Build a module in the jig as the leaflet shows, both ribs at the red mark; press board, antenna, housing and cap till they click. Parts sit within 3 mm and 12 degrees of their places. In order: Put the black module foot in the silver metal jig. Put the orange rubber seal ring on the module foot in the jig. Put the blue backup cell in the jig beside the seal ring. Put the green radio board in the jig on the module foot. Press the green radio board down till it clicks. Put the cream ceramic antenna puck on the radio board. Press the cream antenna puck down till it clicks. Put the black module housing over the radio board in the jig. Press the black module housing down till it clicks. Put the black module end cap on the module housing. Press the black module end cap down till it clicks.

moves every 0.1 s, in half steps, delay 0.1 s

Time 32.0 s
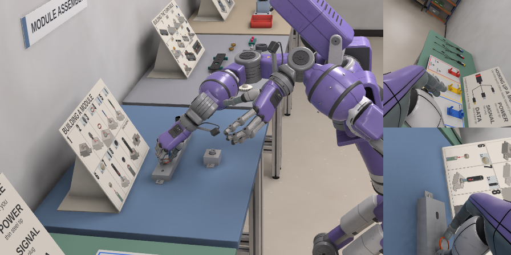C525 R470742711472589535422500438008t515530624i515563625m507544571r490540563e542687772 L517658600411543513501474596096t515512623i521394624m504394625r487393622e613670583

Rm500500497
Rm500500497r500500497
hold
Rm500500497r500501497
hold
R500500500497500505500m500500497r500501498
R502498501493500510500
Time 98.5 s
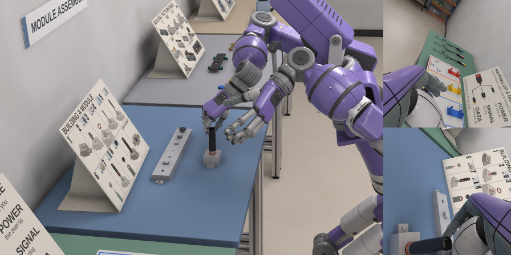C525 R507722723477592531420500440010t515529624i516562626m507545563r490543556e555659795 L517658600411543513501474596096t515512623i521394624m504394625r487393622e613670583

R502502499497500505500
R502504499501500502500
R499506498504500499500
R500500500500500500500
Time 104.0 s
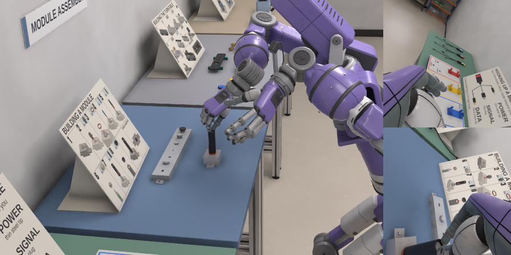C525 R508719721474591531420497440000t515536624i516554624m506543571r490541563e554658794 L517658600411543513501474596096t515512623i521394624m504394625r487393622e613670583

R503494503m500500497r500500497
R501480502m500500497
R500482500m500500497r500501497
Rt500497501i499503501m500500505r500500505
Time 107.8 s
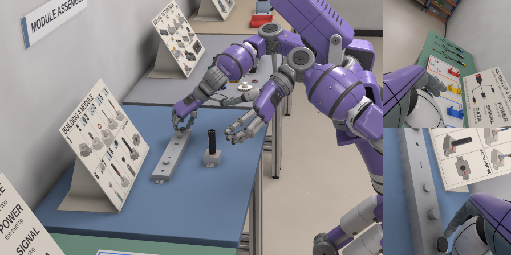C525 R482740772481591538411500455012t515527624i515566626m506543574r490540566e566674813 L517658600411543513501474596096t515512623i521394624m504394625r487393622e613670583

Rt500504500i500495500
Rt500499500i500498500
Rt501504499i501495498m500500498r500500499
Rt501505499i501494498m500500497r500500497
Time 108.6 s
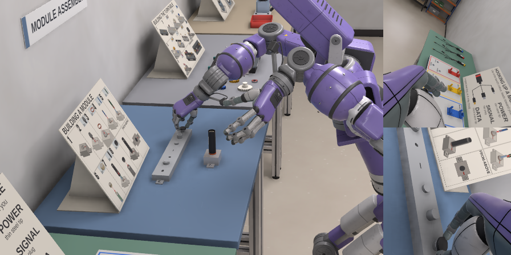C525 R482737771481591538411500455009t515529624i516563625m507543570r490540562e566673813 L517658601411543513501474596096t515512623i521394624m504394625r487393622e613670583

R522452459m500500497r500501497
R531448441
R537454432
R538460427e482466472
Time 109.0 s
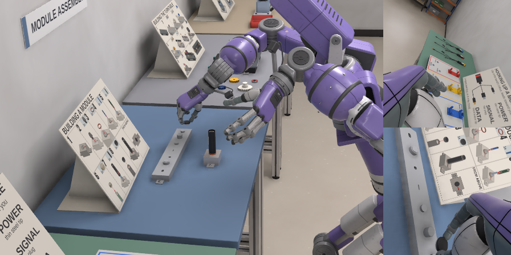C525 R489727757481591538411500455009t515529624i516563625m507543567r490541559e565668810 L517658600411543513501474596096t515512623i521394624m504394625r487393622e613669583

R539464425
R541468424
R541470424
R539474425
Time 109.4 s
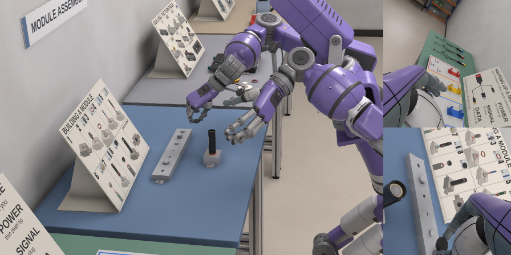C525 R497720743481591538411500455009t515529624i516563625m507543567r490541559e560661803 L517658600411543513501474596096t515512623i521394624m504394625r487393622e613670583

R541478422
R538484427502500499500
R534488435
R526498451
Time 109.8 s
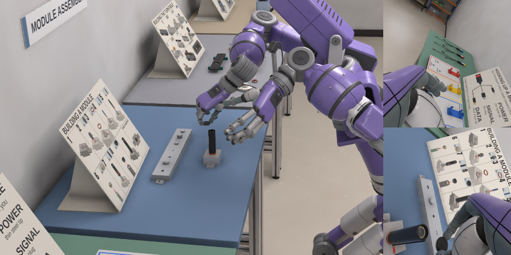C525 R505717727481590539411501455009t515529624i516563625m507543567r490541559e554657791 L517658600411543513501474596096t515512623i521394624m504394625r487393622e613670583

R518504468
R510508483
R503508495499500498500
hold
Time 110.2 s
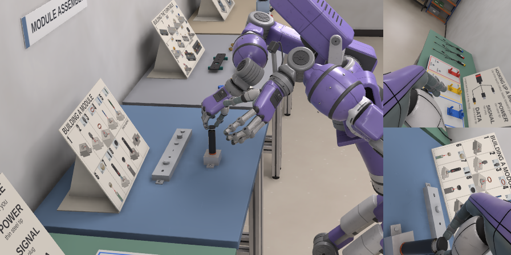C525 R508718722481590539411501455009t515529624i516563625m507543567r490541559e552657788 L517658600411543513501474596096t515512623i521394624m504394625r487393622e613670583

hold
hold
R498502501501500498500
R496502501502500493500
R496504501504500493500e499490490
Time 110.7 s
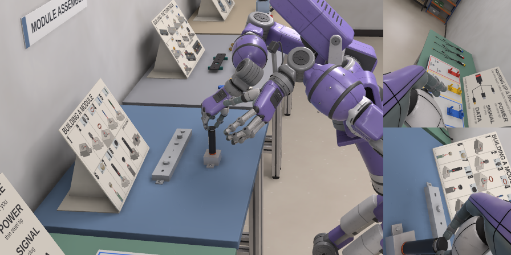C525 R508718722483590539411503455009t515529624i516563625m507543567r490541559e551657787 L517658600411543513501474596096t515512623i521394624m504394625r487393622e613670583

R498504501
R500504500
R500504500t501507498i500495499m500501499
R500504500
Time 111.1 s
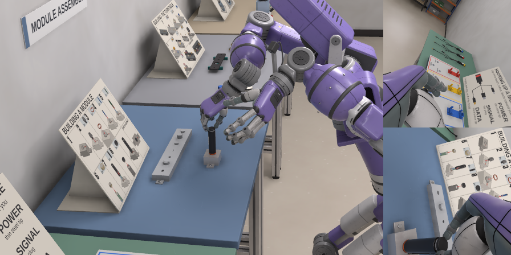C525 R507719722485590541411506455009t515529624i516563625m507543567r490541559e551656786 L517658600411543513501474596096t515512623i521394624m504394625r487393622e613670583

hold
hold
hold
R500498500
R500494500
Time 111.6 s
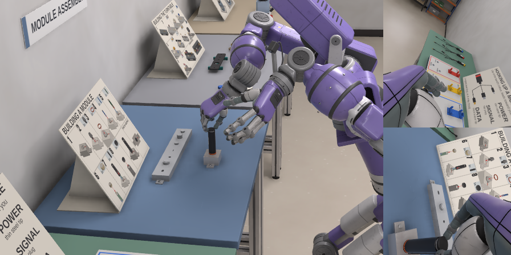C525 R507719722485590541411506455009t515530624i515564625m507544566r490541559e551656786 L517658600411543513501474596096t515512623i521394624m504394625r487393622e613670583

hold
hold
R500498500
hold
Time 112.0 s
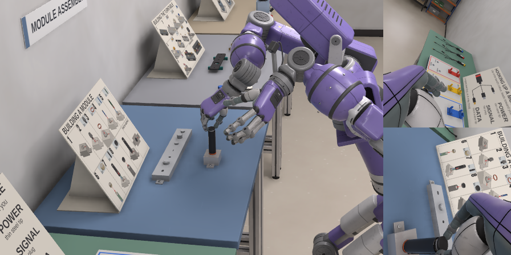C525 R507719722485590541411506455009t515530624i515564625m507544566r490541559e551656786 L517658600411543513501474596096t515512623i521394624m504394625r487393622e613670583

hold
hold
R500500500499500502500
R501502502497500505500
hold
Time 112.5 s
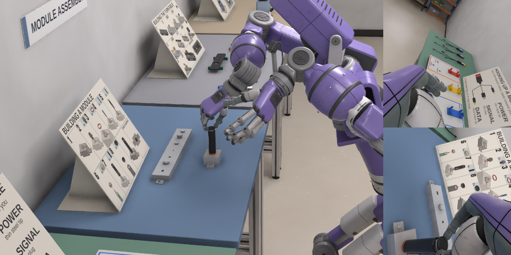C525 R507719722484590540411504455009t515530624i515564625m507544566r490541559e552656787 L517658600411543513501474596096t515512623i521394624m504394625r487393622e613670583

R501504502499500502500
R500506500
R500506500
hold
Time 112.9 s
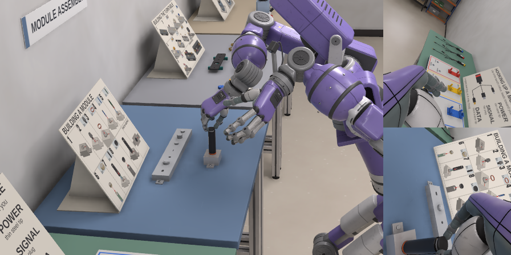C525 R507719723483590539411502455009t515530624i515564625m507544566r490541559e552657787 L517658600411543513501474596096t515512623i521394624m504394625r487393622e613670583

R500502500
hold
hold
hold
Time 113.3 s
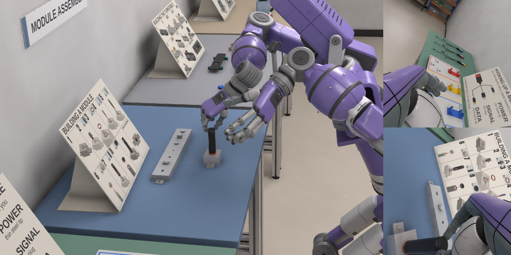C525 R507720723483590539411502455010t515529624i515564626m507544566r490541559e551657787 L517658600411543513501474596096t515512623i521394624m504394625r487393622e613670583

Rt500503499i500497499
R500502500t500501500i500499500
Rt500499500i500501500
R500500500t500498500i500502500
R500498500t500498500i500502500
R500496500t500497500i500503500
R500492500t500496500i500506500m500500502r500499503
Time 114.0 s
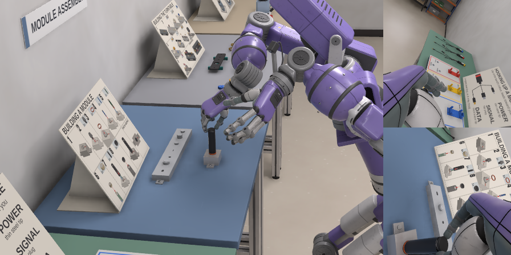C525 R507720723483590539411502455013t515527624i515566626m507544566r490541559e552657787 L517658600411543513501474596096t515512623i521394624m504394625r487393622e613670583

R502490499t500496500i500505500m500501503r500499505
R507488502i500503500m500501504r500499505
R512486505m499499505
R523488508m499500502r500500502
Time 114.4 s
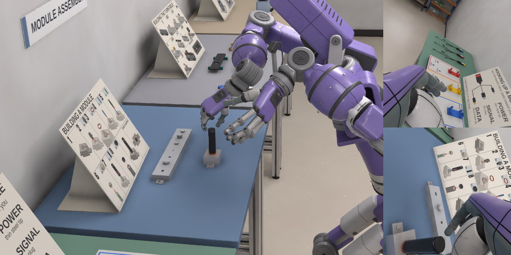C525 R508717723483590539411502455020t515523624i515572626m507545570r490540564e553655788 L517658600411543513501474596096t515512623i521394624m504394625r487393622e613670583

R530494510m500500502
R523502508m500500502
R510508506m500499503
R502516501m500499501
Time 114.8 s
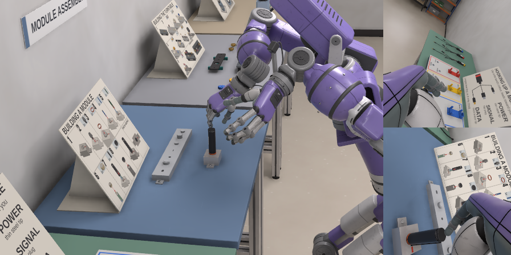C525 R513717725482590539411502455020t515523624i515572626m506544574r490540566e554655790 L517658600411543513501474596096t515512623i521394624m504394625r487393622e613670583

R502520499m500500501
R502522499
R501524502
hold
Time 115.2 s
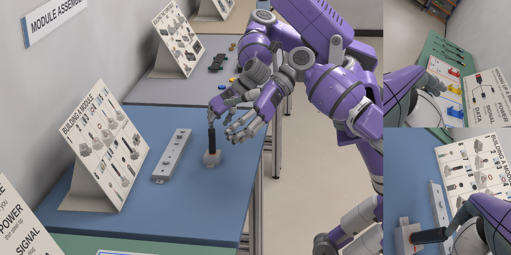C525 R513718724481590539411500455019t515523624i514571625m506544574r490540566e553656790 L517658600411543513501474596096t515512623i521394624m504394625r487393622e613670583

hold
R501512504i501501501
R503500503
R501490502
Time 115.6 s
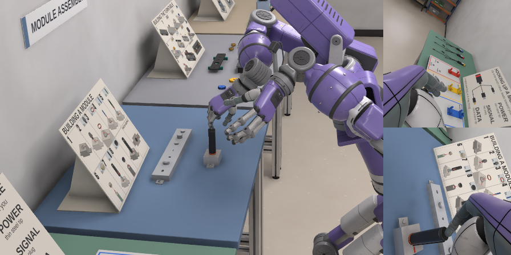C525 R514718725481590539411501455020t515523624i515572626m506544574r490540566e554655790 L517658600411543513501474596096t515512623i521394624m504394625r487393622e613670583

R498484501i501500500
R500486500
hold
hold
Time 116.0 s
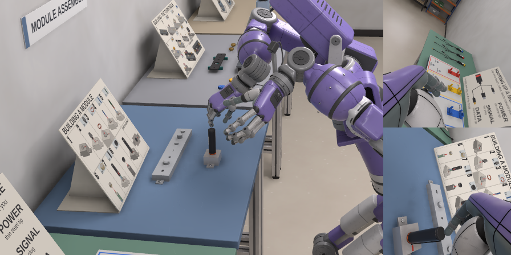C525 R514716725482590539411502455020t515523624i516572626m506544574r490540566e554654791 L517658600411543513501474596096t515512623i521394624m504394625r487393622e613670583

hold
R504478501t500493501i499506500
R511456503t500488501i499511500
R524440510t500488500i499511500
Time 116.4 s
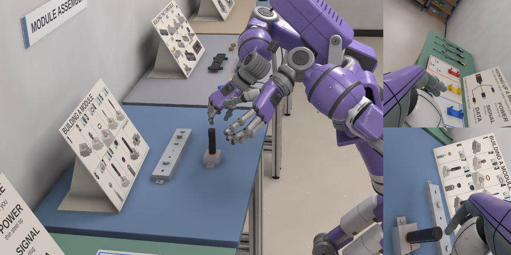C525 R515711725482590539411502455029t515517625i515578626m506544574r490540566e556652791 L517658600411543513501474596096t515512623i521394624m504394625r487393622e613670583

R535438515i500507500
R540448518
R540462518
R529478513e511500516
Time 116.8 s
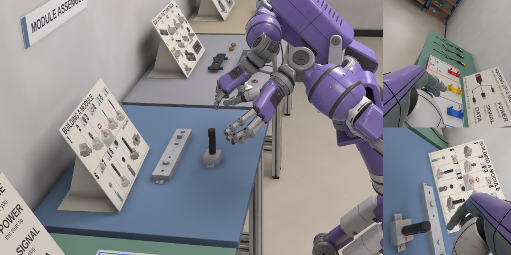C525 R523699729482590539411502455039t515510624i515584626m506544574r490540566e562646796 L517658600411543513501474596096t515512623i521394624m504394625r487393622e613670583

R514488506e498512509
hold
R500500500
hold
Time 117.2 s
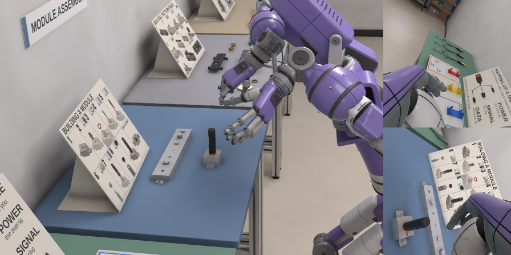C525 R525698730483590539411502455039t515509624i515584626m506544574r490540566e562647797 L517658600411543513501474596096t515512623i521394624m504394625r487393622e613670583

hold
hold
hold
hold
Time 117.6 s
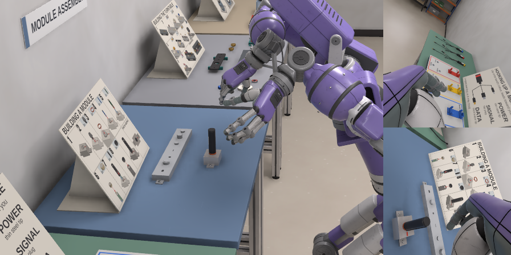C525 R525698730483590539411502455039t515509624i515584626m506544574r490540566e562647797 L517658600411543513501474596096t515512623i521394624m504394625r487393622e613670583

hold
hold
hold
hold
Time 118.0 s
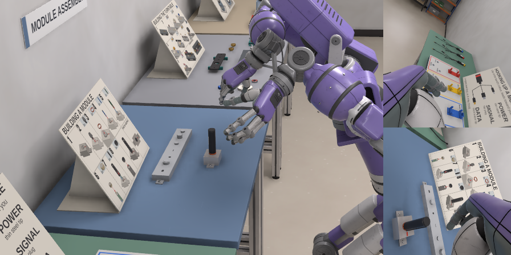C525 R525698729483590539411502455039t515509624i515584626m506544574r490540566e562647797 L517658600411543513501474596096t515512623i521394624m504394625r487393622e613670583

done
